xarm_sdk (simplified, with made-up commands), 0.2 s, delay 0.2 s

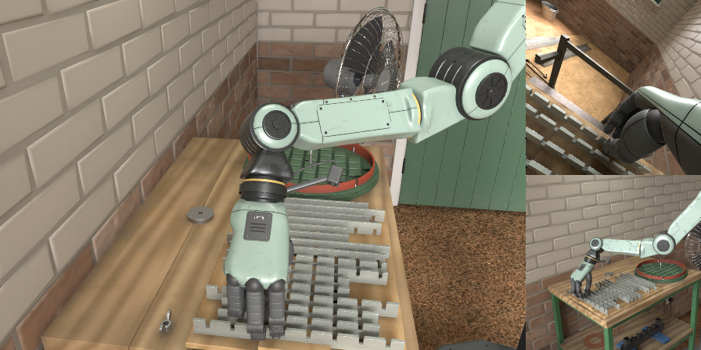R 687 237 42, 0 0 -100, 32 95 0, 9, tips 19 42 149, 30 70 150, 8 70 150, -13 48 80. Base. Camera 776 733 514, -14 -88 -44, -99 16 -1
arm.set_servo_cartesian([687.2, 236.6, 42.2, 180.0, -0.2, 161.4])
arm.set_gripper_position(65)
arm.move_thumb(19.4, 42.1, 149.1)
arm.move_index(30.4, 69.9, 149.8)
arm.move_middle(8.2, 70.2, 149.8)
arm.move_ring(-13.4, 48.1, 80.0)
base.move(0.0, 0.0, 0.0)

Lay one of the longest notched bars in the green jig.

arm.set_servo_cartesian([686.4, 236.7, 34.3, 180.0, -0.1, 161.5])
arm.set_gripper_position(67)
arm.move_thumb(19.4, 42.0, 149.1)
arm.move_index(30.4, 70.1, 149.8)
arm.move_middle(8.2, 70.2, 149.9)
arm.move_ring(-13.4, 48.1, 80.1)
